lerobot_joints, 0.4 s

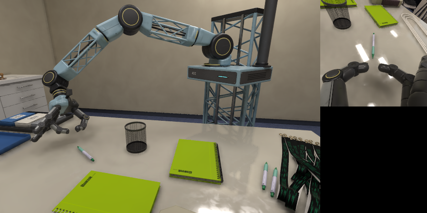R joints 22 70 10 63 36 73 -52, 856 -43 57, -7 74 -66, 97 22 14, 23, tips 0 -24 158, 30 125 157, 0 22 160, -30 125 157. Torso joints 530. Camera 900 701 361, -51 -81 -30, -84 54 -2
{"j1.pos": 22.2, "j2.pos": 70.4, "j3.pos": 10.4, "j4.pos": 62.5, "j5.pos": 35.7, "j6.pos": 72.8, "j7.pos": -51.7, "grip.pos": 15, "thumb_x.pos": 0.0, "thumb_y.pos": -24.0, "thumb_z.pos": 157.8, "index_x.pos": 30.3, "index_y.pos": 124.8, "index_z.pos": 156.9, "middle_x.pos": 0.0, "middle_y.pos": 21.8, "middle_z.pos": 160.1, "ring_x.pos": -30.3, "ring_y.pos": 124.8, "ring_z.pos": 157.0, "t1.pos": 530.0}

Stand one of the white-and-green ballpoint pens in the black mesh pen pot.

{"j1.pos": 19.9, "j2.pos": 69.5, "j3.pos": 10.6, "j4.pos": 66.5, "j5.pos": 37.5, "j6.pos": 68.8, "j7.pos": -52.4, "grip.pos": 15, "thumb_x.pos": 0.0, "thumb_y.pos": -23.7, "thumb_z.pos": 157.8, "index_x.pos": 30.3, "index_y.pos": 125.0, "index_z.pos": 157.0, "middle_x.pos": 0.0, "middle_y.pos": 21.7, "middle_z.pos": 160.5, "ring_x.pos": -30.3, "ring_y.pos": 125.0, "ring_z.pos": 157.0, "t1.pos": 530.1}
